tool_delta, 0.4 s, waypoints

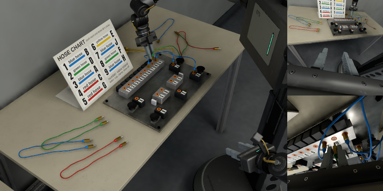R 57 1138 1588, 32 87 -38, 76 0 64, 13. L 310 903 751, -44 50 75, 86 0 50, 40. Base. Camera 1232, 1 67 74, 100 -1 0

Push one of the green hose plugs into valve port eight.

R505501510500500500487 L500499500 B500500500
